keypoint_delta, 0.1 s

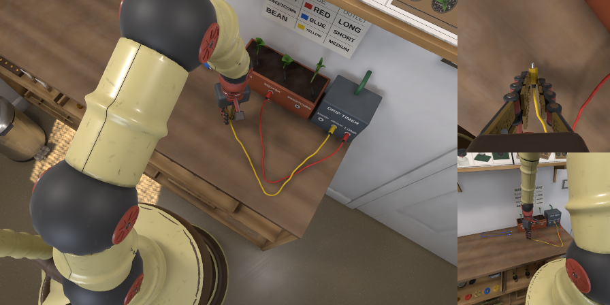R 36 931 464, -1 100 3, 96 0 27, 12. Base. Camera 986, 3 94 34, 100 -4 0

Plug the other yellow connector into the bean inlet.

R498494512512501506490501494
